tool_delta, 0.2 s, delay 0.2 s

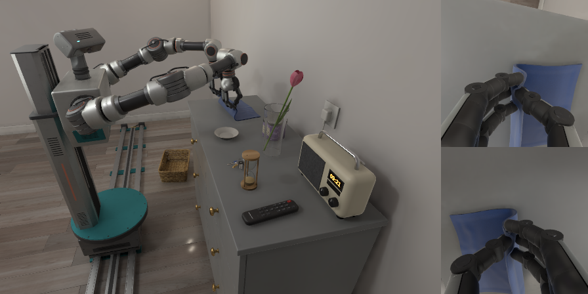R 59 474 1212, 13 99 4, -95 14 -30, 3, tips 0 -13 144, 23 -4 143, 0 8 146, -23 0 145. L -13 475 1417, 12 99 4, 95 -13 30, 3, tips 0 9 145, 23 3 144, 0 -11 147, -23 0 146. Base. Camera 1375, 0 51 86, 100 0 0

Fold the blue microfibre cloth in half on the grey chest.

R501502499497500501497t500513494i500499499m500490496r500495497 L501499498502500499497t500486493i500501500m500511496r500505497 B500500500
